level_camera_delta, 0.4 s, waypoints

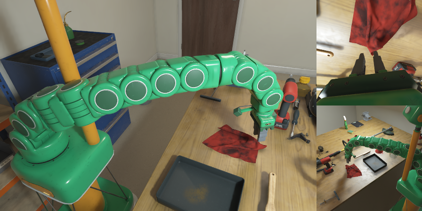R 370 607 604, 14 99 4, -4 -3 100, 26. Camera 1460, -4 58 81, 100 6 0

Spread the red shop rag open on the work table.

R480502525499452500500
